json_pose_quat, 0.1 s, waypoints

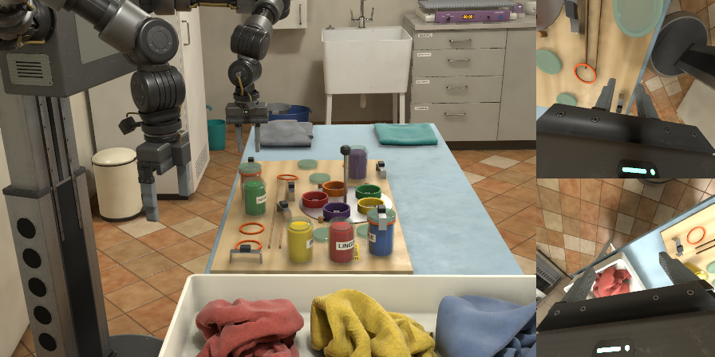R 500 -396 1067, 0 0 -100, 0 100 0, 110. L 413 197 971, 0 0 -100, -95 -30 0, 35. Base. Camera 1059 -1341 1522, -34 87 -36, 94 35 -4
{"right": {"position": [0.500, -0.396, 1.067], "rotation": [0.000, 0.000, -1.000, 0.000], "gripper": 0.110}, "left": {"position": [0.413, 0.197, 0.971], "rotation": [0.000, -0.806, 0.592, -0.003], "gripper": 0.035}, "base": [0.000, 0.000, 0.000]}

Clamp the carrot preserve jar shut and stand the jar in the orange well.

{"right": {"position": [0.500, -0.397, 1.067]}, "left": {"position": [0.392, 0.248, 0.958], "rotation": [0.000, -0.798, 0.602, 0.000], "gripper": 0.028}, "base": [-0.001, 0.000, -0.001]}
